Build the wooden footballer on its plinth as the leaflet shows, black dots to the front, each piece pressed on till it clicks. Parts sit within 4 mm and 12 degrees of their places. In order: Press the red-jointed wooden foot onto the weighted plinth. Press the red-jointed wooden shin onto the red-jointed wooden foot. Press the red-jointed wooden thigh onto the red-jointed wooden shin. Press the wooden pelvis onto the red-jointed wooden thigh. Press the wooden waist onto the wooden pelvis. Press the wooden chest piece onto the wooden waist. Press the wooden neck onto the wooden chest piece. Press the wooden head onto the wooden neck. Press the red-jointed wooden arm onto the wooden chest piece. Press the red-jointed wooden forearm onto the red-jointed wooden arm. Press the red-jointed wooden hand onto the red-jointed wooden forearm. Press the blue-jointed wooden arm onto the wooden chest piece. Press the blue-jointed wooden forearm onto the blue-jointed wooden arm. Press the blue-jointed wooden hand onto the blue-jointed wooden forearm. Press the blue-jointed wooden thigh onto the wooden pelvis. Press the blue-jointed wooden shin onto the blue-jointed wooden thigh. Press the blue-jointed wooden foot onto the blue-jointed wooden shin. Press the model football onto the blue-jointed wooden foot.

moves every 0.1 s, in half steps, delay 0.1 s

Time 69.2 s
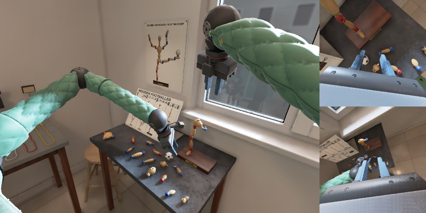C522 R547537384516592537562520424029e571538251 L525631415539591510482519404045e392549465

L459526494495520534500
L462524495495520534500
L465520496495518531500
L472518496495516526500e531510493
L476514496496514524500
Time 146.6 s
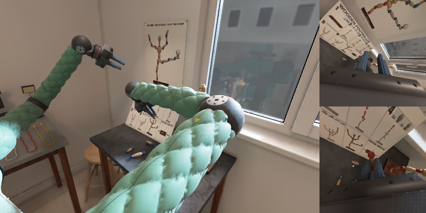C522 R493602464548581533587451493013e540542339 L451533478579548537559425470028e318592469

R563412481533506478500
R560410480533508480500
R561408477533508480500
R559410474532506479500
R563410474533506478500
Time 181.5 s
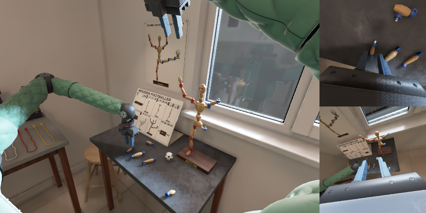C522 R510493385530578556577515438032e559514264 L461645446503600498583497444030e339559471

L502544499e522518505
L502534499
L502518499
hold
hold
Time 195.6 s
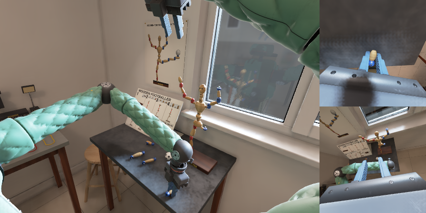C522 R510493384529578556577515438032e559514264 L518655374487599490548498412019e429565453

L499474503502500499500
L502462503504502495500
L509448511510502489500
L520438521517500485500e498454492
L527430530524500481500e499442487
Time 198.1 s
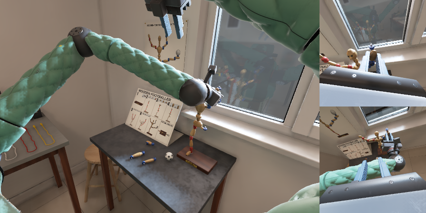C522 R510493384530578556577515438032e559513264 L564545413564521574564539434019e419502427

L525434522521502480500e519500489
L519464519515500486500
L513486513509500492500
L505498509
L500502504502500499500
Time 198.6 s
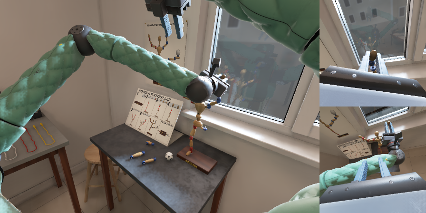C522 R510493384529578556577515438032e559513264 L570534418566502575568540439019e421500424

hold
hold
hold
hold
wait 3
L496500500
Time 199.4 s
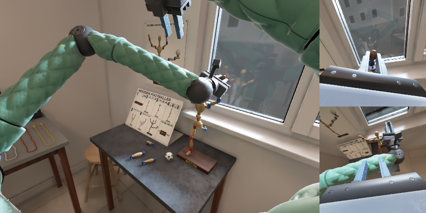C522 R510493384529578556577515438032e559513264 L571535418566501575568540439019e422501424

L497504499
L497504499
L497504499
L496504500
L496504500
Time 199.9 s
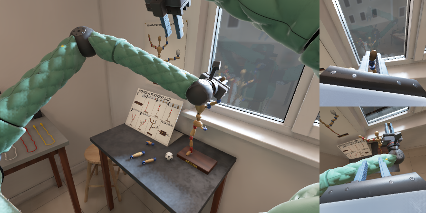C522 R510493384529578556577515438032e559513264 L571536418566501575568540439019e422502425

hold
hold
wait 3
L497500499
L497502499
L497504499
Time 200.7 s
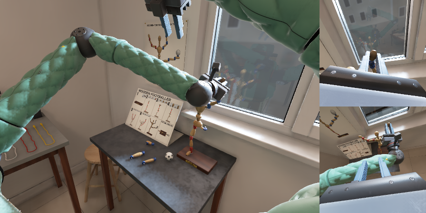C522 R510493384529578556577515438032e559513264 L571538418566501575568540439019e422502425

L496504500e512510500
L496506500e510510501
Le511512503
hold
hold
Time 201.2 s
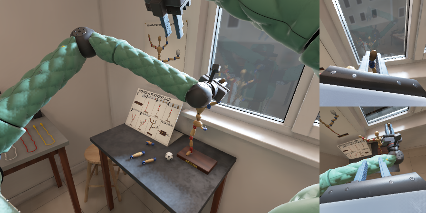C522 R510493384530578556577515438032e559513264 L571538418566500575568540439019e423502425

hold
L497502502498500501514
L497502502498500501513
hold
hold
L496494498
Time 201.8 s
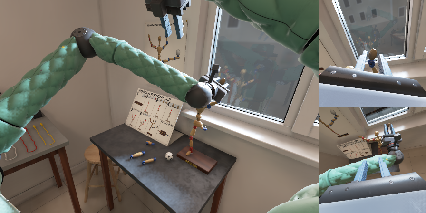C522 R510493385529578556577515438032e559514264 L571539419566501575568540439032e423503425

L493494492
L489496490
L483498483
L475500478499500503500e501498497
L468506477502500511500e496492493
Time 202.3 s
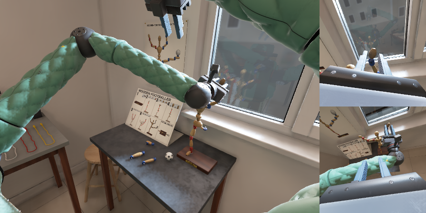C522 R510493384529578556577515438032e559513264 L570539417566501575568540439032e422502425

L464512482504500519500e491490496
L463524489507502526500e488490500
L461532498508502533505e487490501
L462538507507502535500e485492502
L461538509508504537500e483492503
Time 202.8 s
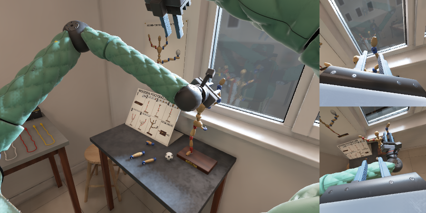C522 R510493384529578556577515438032e559513264 L561545413566511574558556441032e417497424

L462538511508506537500e481492504
L461540509508506537500e483494503
L461540509508506537500e486496504
L461540509507508538500e484496505
L462540511507510538500e484496505
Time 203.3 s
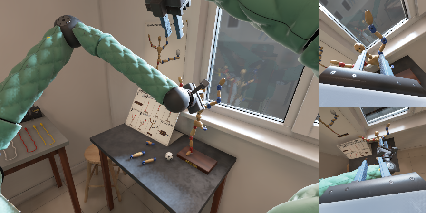C522 R510493384529578556577515438032e559514264 L551557415563527573532577444037e409492424

L462536511507510535500e484496505
L461538509507512535500e486496504
L463540508507514535500
L461538509507514535500
L461536509505514536500
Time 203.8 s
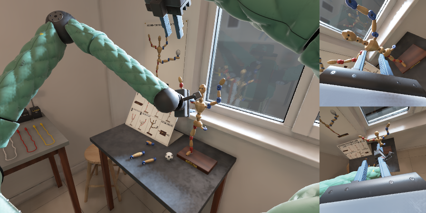C522 R510493384529578556577515438032e559514264 L542569418559542569497586449037e402489424

L462538511505516536500
L462542511506516534500e489520528
L464540510505518532500e486536543
L465538512503518533500e486528534
L462538511503520533500
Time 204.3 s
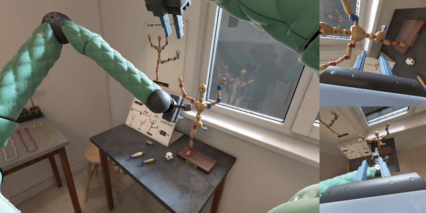C522 R510493384529578556577515438032e559514264 L532581421553556563462583458037e396491429

L460536508505522532500e484526531
L457536507505522532500e481542546
L460536510504522530500e485534537
L461538509502524531500e485530533
L460536508502524531500e482546544
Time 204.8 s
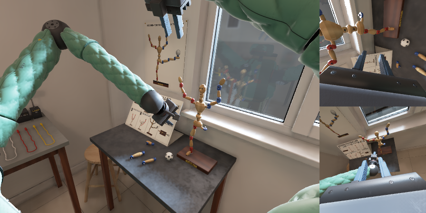C522 R510493384530578556577515438032e559514264 L521593424546569556432568473037e389496437

L460536508503524528500e482546541
L461536509502526527500e485528525
L461536509500528528500e483530526
L460536508500528528500e479552543
L460538508500528528500e481554542
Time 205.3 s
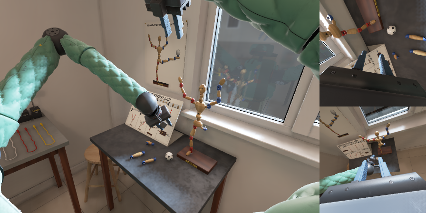C522 R510493384529578556577515438032e559514264 L511603426539579548412547494037e382504445

L461536509499528526500
L462534507498530524500
L461532505498530524500
L462534507497530523500e481552535
L464534505497530523500e481564542
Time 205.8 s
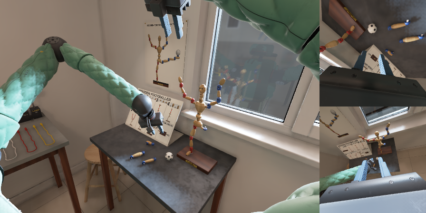C522 R510493385530578556577515438032e559514264 L500614429530588538405524520037e375512452

L460536508497530523500e484550531
L462534507496532521500e485530518
L461534505495534519500
L463532504495532519500
L461534505493532520500
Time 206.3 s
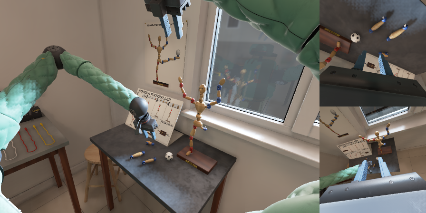C522 R510493385530578556577515438032e559514264 L489623431522594527412506548037e368523459

L463534504492534519500
L463534504491534517500
L463534504490534515500e481564527
L465532504492534514500e481568527
L467532503492532514500e488548519
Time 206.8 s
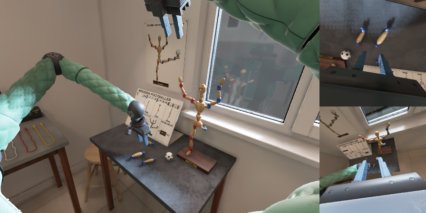C522 R510493385530578556577515438032e559514264 L479633433512598515431497573037e361533465

L473528502491530512500
L479522501492526510500
L486520499494518506500
L489518497496512505500
L495512499498508504500
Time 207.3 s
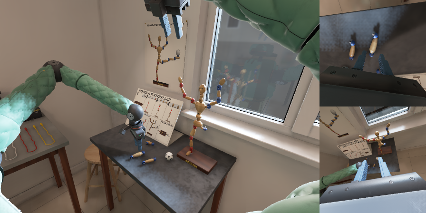C522 R510493385530578556577515438032e559514264 L472641434505600506453497588037e357542468

L499506498
L499502498
hold
hold
hold
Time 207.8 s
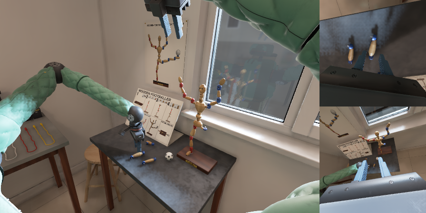C522 R510493385530578556577515438032e559514264 L471643435503600505456497590037e358543468

hold
hold
hold
L502498496
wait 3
L501512497e517506501
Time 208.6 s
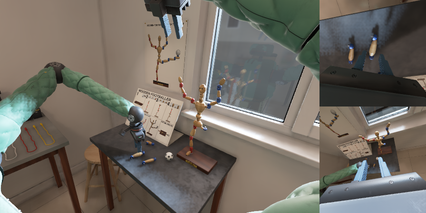C522 R510493385530578556577515438032e559514264 L472644434503600505456497590037e358543468

L501530497e525514503
L501542497499498503500e527520507
L501546497
L502536496
L501518497500500500500
